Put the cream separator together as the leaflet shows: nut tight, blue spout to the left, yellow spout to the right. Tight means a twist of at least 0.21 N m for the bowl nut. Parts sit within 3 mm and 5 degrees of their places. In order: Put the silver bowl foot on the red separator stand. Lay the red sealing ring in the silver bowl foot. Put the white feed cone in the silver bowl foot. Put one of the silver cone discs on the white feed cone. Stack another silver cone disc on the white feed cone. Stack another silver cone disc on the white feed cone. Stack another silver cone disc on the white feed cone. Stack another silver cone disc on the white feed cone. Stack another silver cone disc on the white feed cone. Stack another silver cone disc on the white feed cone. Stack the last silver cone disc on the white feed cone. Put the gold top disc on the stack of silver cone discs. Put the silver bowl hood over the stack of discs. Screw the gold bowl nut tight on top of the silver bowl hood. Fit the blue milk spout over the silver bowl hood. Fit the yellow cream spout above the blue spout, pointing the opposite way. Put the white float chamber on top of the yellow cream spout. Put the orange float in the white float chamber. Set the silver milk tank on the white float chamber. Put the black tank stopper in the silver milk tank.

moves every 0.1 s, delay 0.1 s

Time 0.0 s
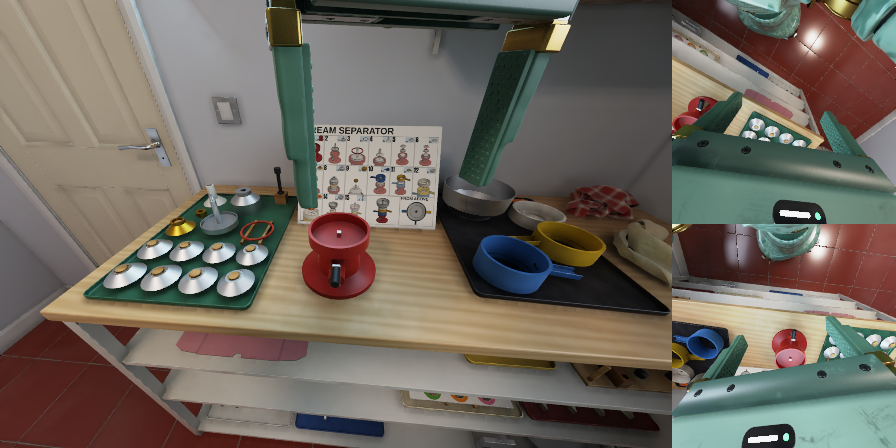C534 R510516284499600499403498475110e577490294 L449518259501600500403501476110e388497236 E485534

hold
R503502501 L497503500
R508507505 L491509501
R516514511500506500500 L481519503499497500500
R525521517500516500500 L471531505498491499500
R528524520500526500500 L463541506495481498500
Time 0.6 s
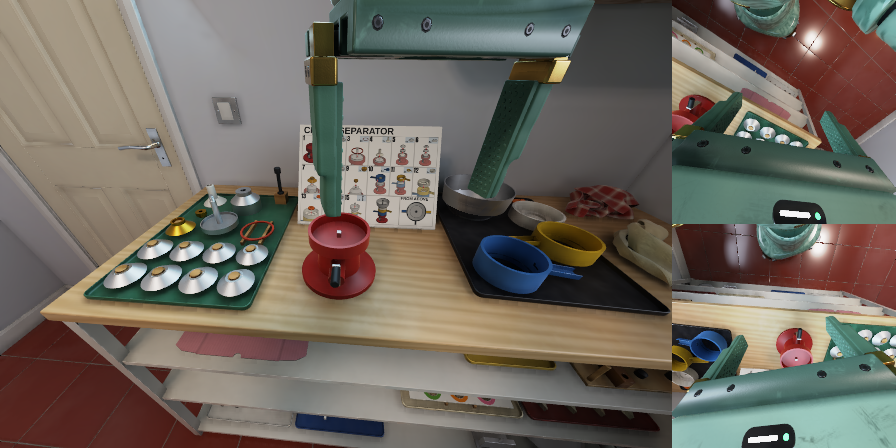C534 R517522289498600499401498486110e584495296 L441527261502600498405501470110e381504233 E485534

R527523519500535500500 L458547507493470497500
R525521517500540499500 L455548507492464495500
R524520515500541499500 L454547507492462493500
R524519515500541500500 L453545508492461492500
R524519515500541500500 L452543510494461492500
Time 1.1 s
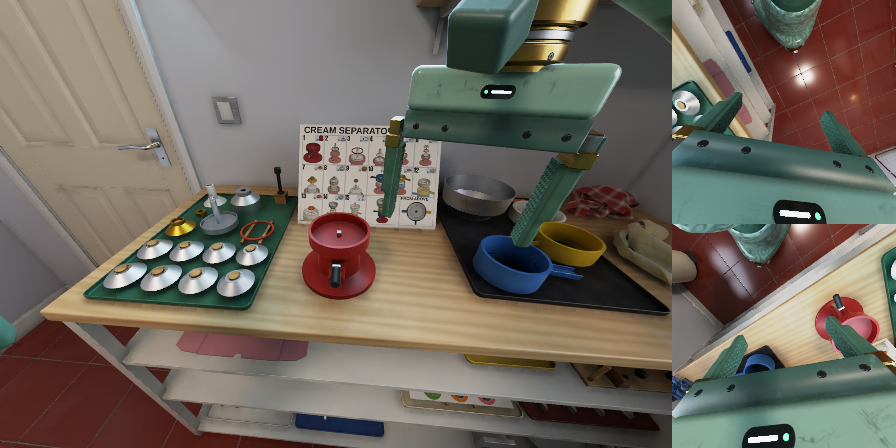C534 R529533298498600500413499549110e597504296 L418550265516598489436502423110e369524221 E485534

R524520515500541499500 L450541511496461491500
R525521515500541499500 L448540512497461490500
R525520514501541500500 L451543513499462491500
R526520513501541500500 L456548513500464491500
R526520512500541499500 L466550510501472493500
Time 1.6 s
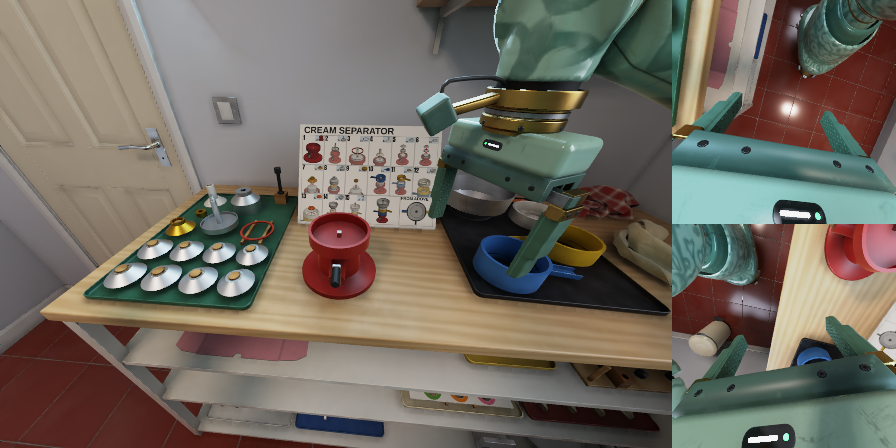C534 R544545307498600501472498596110e609516293 L392574271538593502503501400110e366540201 E485534

R526520512500541499500 L476550507501484497500
R526521512500541500500 L487541504502493500500
R526522511500541500500 L495528502
R524525509500541499500 L499515501
R522529508501540499500
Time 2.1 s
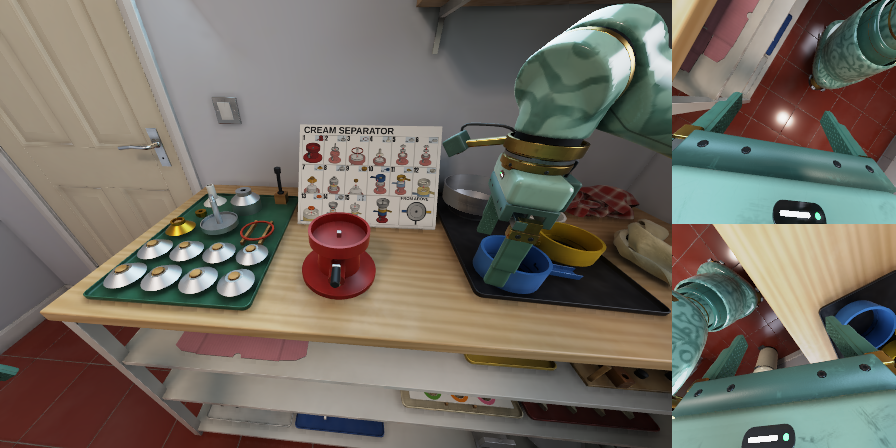C534 R558557313500600501548499588110e620527287 L382595273541591512525501403110e367544194 E485534

R518535507501533499500 L500501501500500500500
R515542505500522500500
R510538503500511500500
R505526502
R501514500
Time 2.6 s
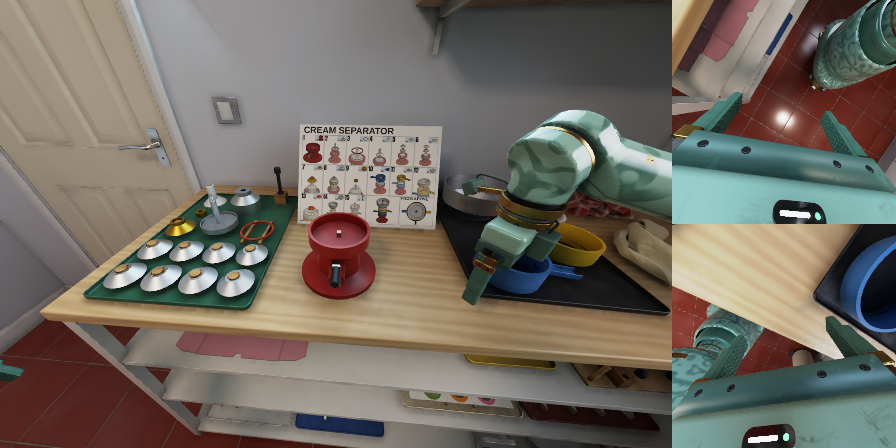C534 R567576316501600501581499558110e626537281 L382596273541591511525501403110e366544194 E485534

hold
hold
hold
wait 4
R500498499 L500498499
R500495499e500497499 L499494499e500495499
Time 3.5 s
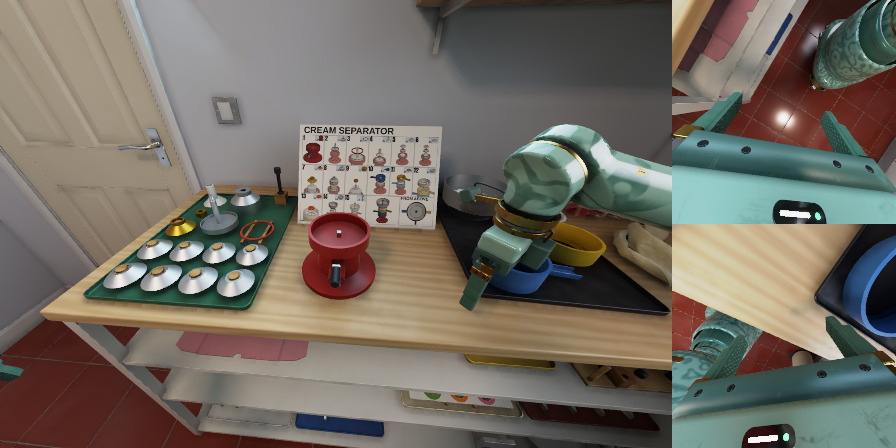C534 R567578316501600501581498559110e627538280 L382596273541591512525501403110e367544195 E485534

R500488498501500500500e500493498 L499487499e501488499
R500481498e499487498 L500480499501500500500e501482499
R501475499e498483498 L501475498e501481498
R500475500e498483499 L501475499e501482499
R500480500e498485499 L500480500e501484500
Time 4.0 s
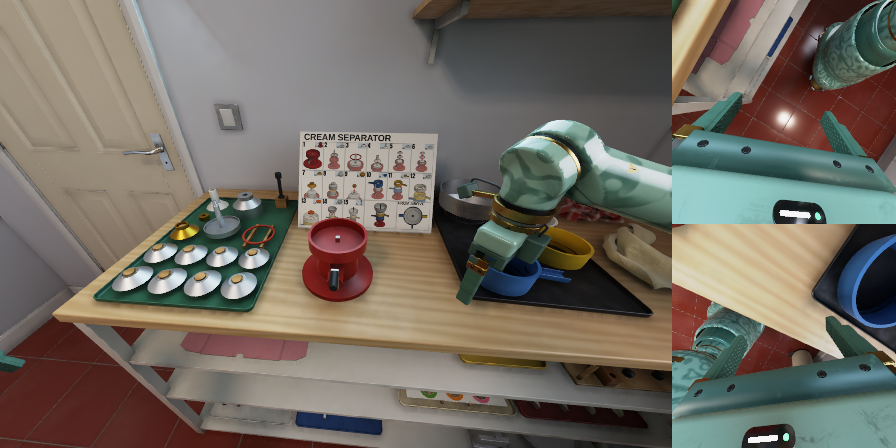C534 R566577319501600502581498559110e626540283 L381594276541590513525502403110e366544197 E485534

R500485500e499486498 L500485500e501485501
R500485499e499487497 L500485499e501486501
R500483499e499486498 L500484499e502487501
R500483500e499485498 L500483500e502488501
R500484500e499485498 L500484500e501488501
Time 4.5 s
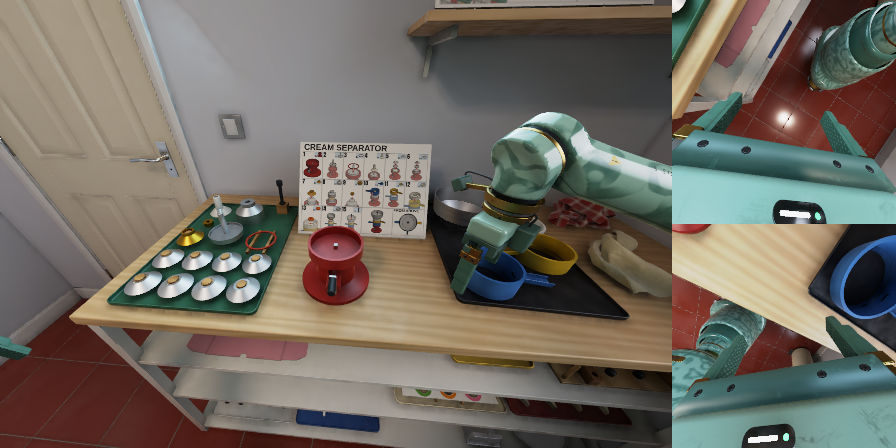C534 R565576323501600502581498559110e624540286 L380594280541590512525502403110e365544202 E485534

R500485500e499485498 L500485500e501488500
R500486500e499486498 L500485500e501488501
R500485500e499486498 L501485500e501488501
R500485500e499485498 L501485500e501488501
R500485500e499486498 L500485499e501489501
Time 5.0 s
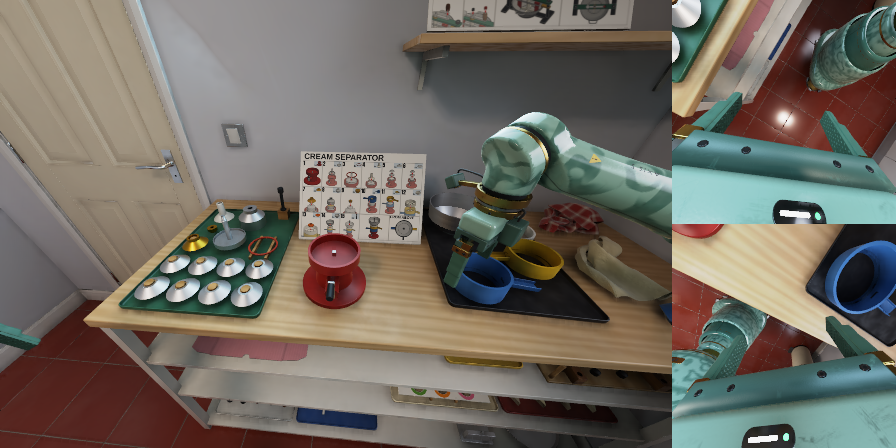C534 R564577327501600502581498559110e622540289 L379594284541590512525502403110e365547205 E485534

R500488500e499487498 L500488500e502490502
R500493500499500500500e499490498 L500494500499500500500e501492502
hold
R500500500
hold
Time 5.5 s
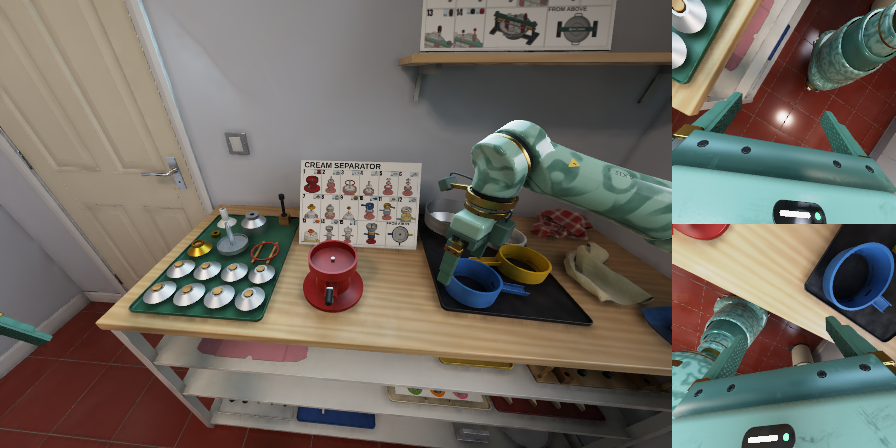C534 R563580330501600501581499559110e621543291 L378597287541590511524501403110e365550209 E485534

R500499500
hold
B502502493
B508508478
B514514461
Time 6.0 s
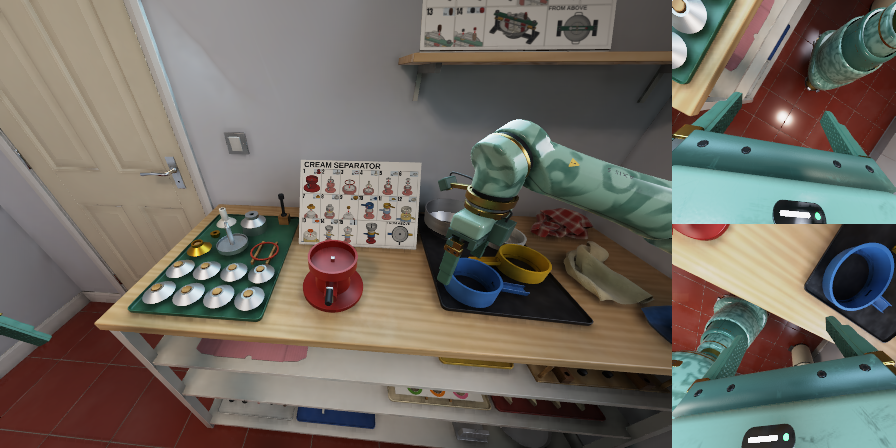C534 R563579330501600501581498559110e621543292 L378597287541591512525501403110e365550209 E485534

B518518449
B520519444
B519518447
L501499500 B515514458
B509508475
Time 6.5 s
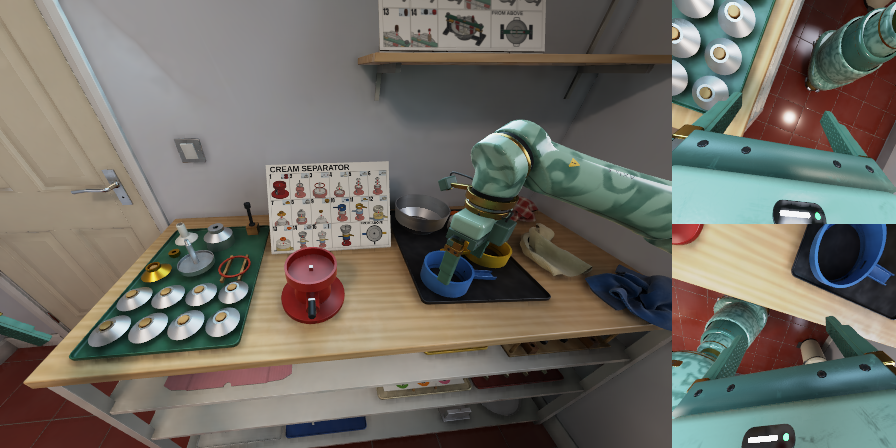C534 R563579329501600501581498559110e621543291 L379597287541590511524501403110e365550208 E485534

B504505487
B505509481
B510516464
B514521450
B515524444
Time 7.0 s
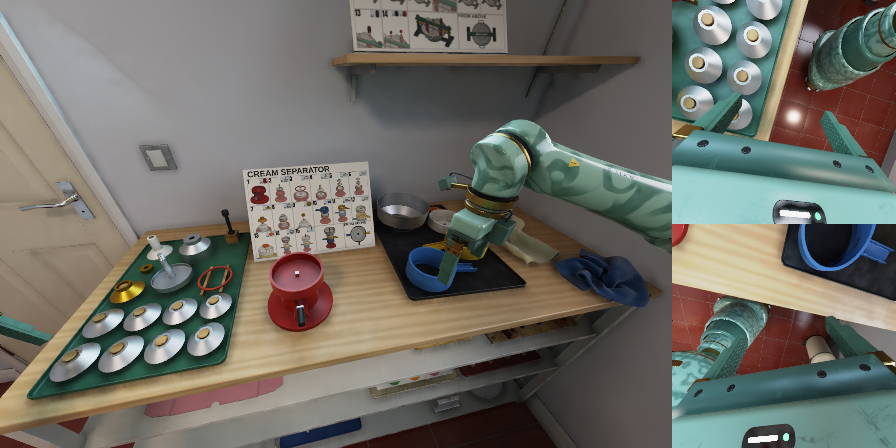C534 R563579330501600501581498559110e621543290 L378597287541591512525501403110e363550212 E485534

B515523446
B512518456
B507511474
B503506487
B503509482
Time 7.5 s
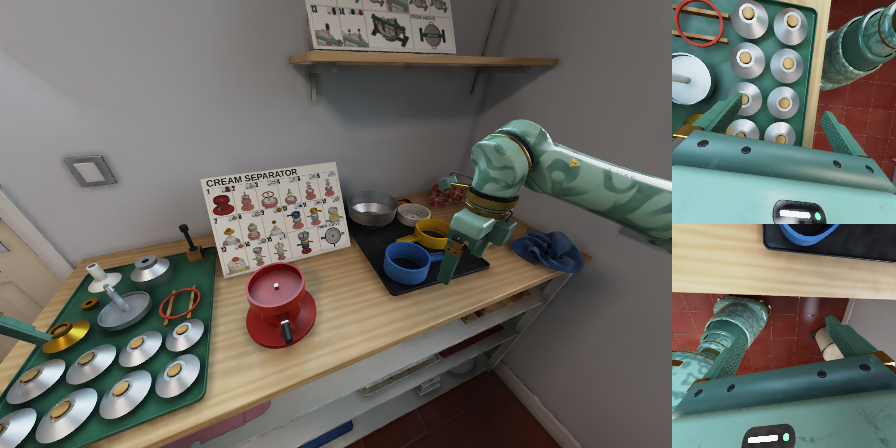C534 R563579329501600501581498559110e621543291 L379597287541590511524501403110e365550208 E485534

B505517466
B508524451
B510527444
B509526446
B507521455
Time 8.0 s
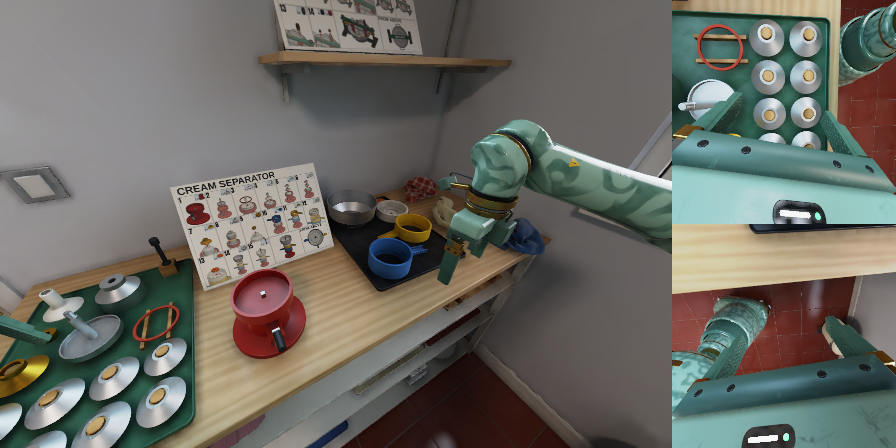C534 R563579330501600501581498559110e621543291 L379597287541590511525501403110e365550209 E485534

B505514471
hold
hold
hold
hold
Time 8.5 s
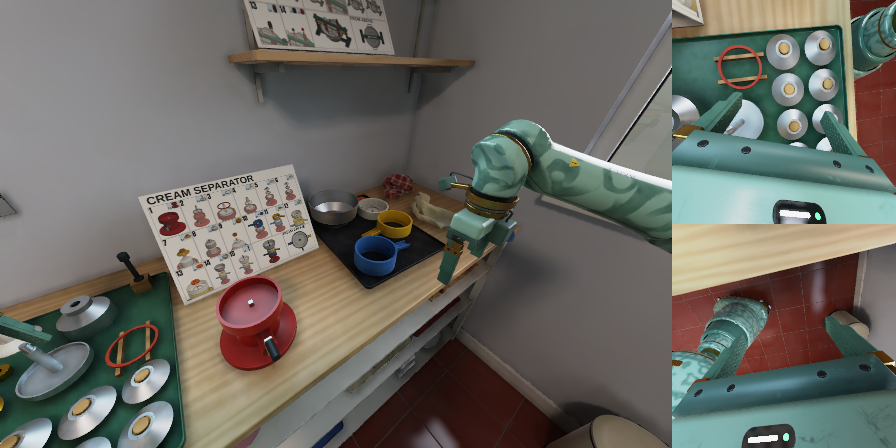C534 R563579329501600501581498559110e621543291 L379597287541591511524501403110e365550209 E485534

hold
hold
hold
E501500
E514503
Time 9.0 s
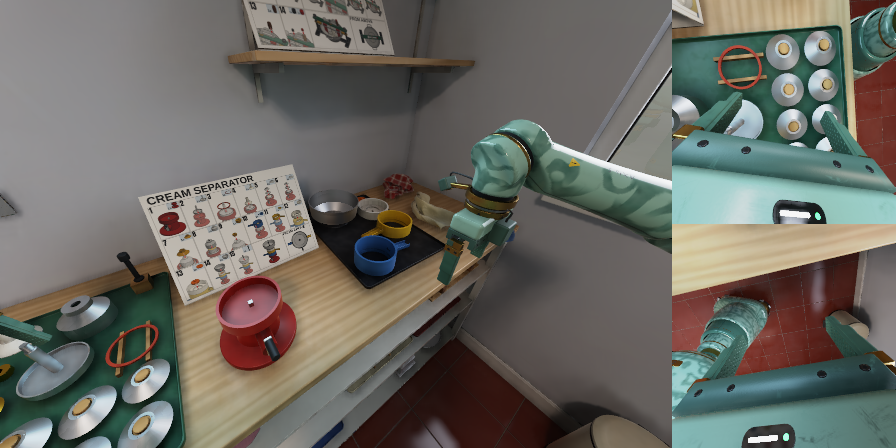C534 R563579329501600501581498559110e621543291 L378597287541591511525501403110e365550209 E485534

E541510
E574518
E601525
E612527
E604525
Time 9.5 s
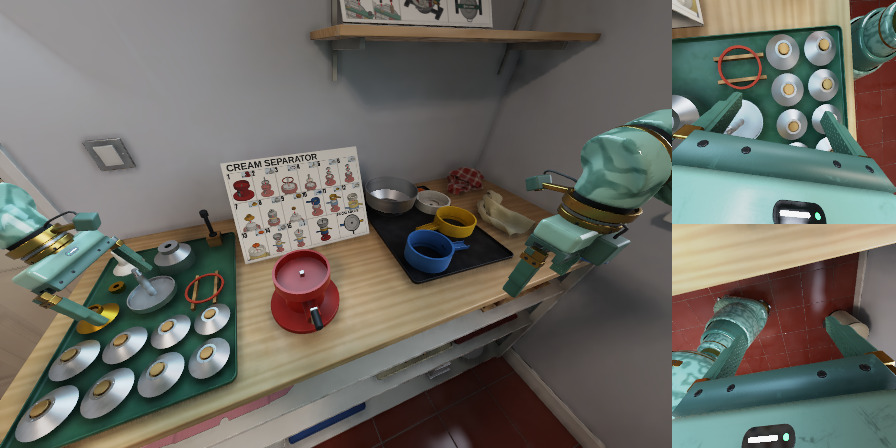C539 R597577300502600500597498524110e636541243 L410595329542591495487501401110e368548262 E507539

E578518
hold
hold
hold
hold
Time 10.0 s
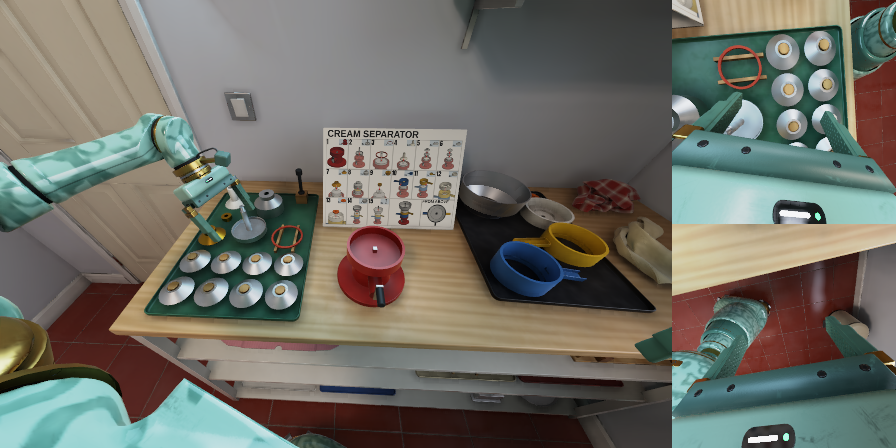C543 R612576272502600500600498498110e635539207 L440593350539591484461501408110e381546296 E523543

hold
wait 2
L499499506
L498499515500498500460
L498499530500493500460
L497499541500488500460
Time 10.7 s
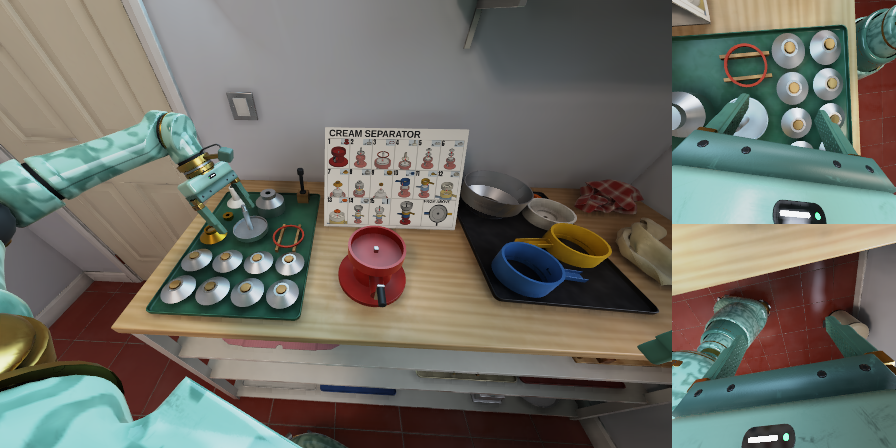C543 R612576272502600500600498497110e635539206 L439593355540590485463501407077e383547299 E523543

L496501540501487500480
L496505533501488500500
L496514523501490501500
L497522514501492501500
L498522506
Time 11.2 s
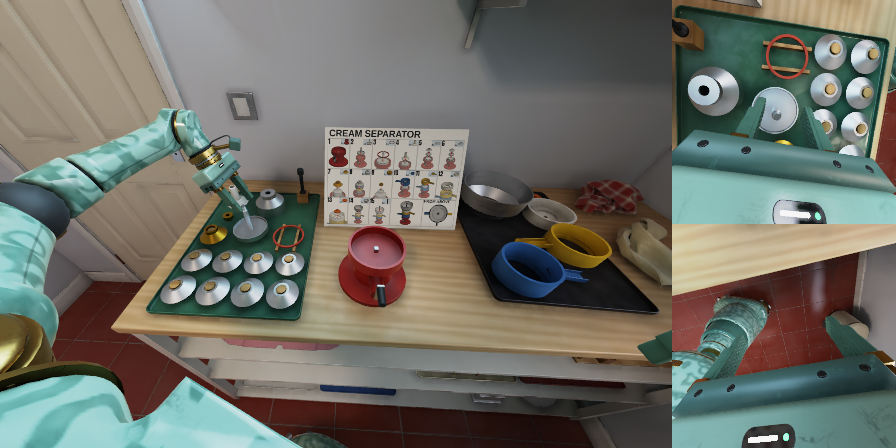C543 R612576272502600500600498497110e635539206 L437597372542591493483501402050e391551307 E523543

L499517502
L500509500
hold
hold
hold
L500505500
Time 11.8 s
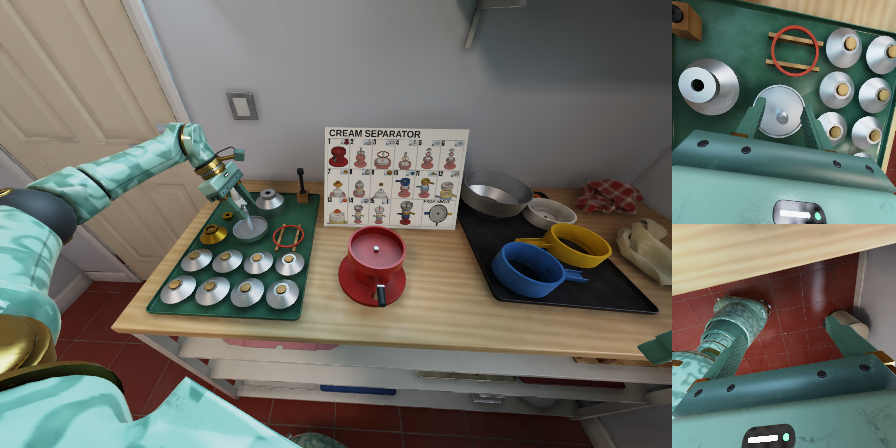C543 R612576272502600500600498497110e635539206 L437604373542591495485501401050e392554307 E523543

L500512500
L500518499
L499522499
L499519500
L500513500
